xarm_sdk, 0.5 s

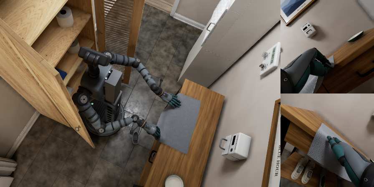R -531 -197 772, -32 0 -95, -95 1 32, 29, tips 55 104 74, 26 143 97, 4 154 102, -18 145 97, -40 123 86. L -541 151 842, -71 10 -70, 69 -10 -72, 0, tips 11 -39 124, 20 -52 126, 4 -55 128, -12 -47 122, -27 -49 109. Camera -346 549 2402, 4 -39 -92, -91 -39 13
right.set_servo_cartesian([-531.1, -196.8, 772.4, 161.2, -0.1, -90.8])
right.set_gripper_position(258)
right.move_thumb(55.1, 104.2, 74.3)
right.move_index(26.4, 143.1, 97.2)
right.move_middle(4.0, 153.6, 102.2)
right.move_ring(-18.0, 145.2, 97.1)
right.move_little(-39.7, 122.7, 85.7)
left.set_servo_cartesian([-540.7, 151.3, 842.2, -134.3, 0.0, 82.1])
left.set_gripper_position(0)
left.move_thumb(11.3, -39.1, 124.1)
left.move_index(19.8, -51.8, 125.9)
left.move_middle(4.0, -54.6, 128.0)
left.move_ring(-12.4, -47.2, 122.0)
left.move_little(-27.5, -49.2, 109.3)

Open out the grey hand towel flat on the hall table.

right.set_servo_cartesian([-559.4, -196.4, 772.2, 161.1, -0.1, -90.8])
right.set_gripper_position(261)
right.move_thumb(56.1, 104.1, 74.3)
right.move_index(26.5, 143.2, 97.1)
right.move_middle(3.9, 153.4, 102.3)
right.move_ring(-18.1, 145.3, 97.0)
right.move_little(-39.7, 122.6, 85.7)
left.set_servo_cartesian([-541.2, 151.4, 841.9, -134.3, 0.1, 82.1])
left.move_thumb(17.4, -57.6, 117.4)
left.move_index(20.0, -39.2, 121.2)
left.move_middle(4.6, -44.7, 123.3)
left.move_ring(-12.4, -47.7, 121.9)
left.move_little(-27.7, -49.3, 109.2)
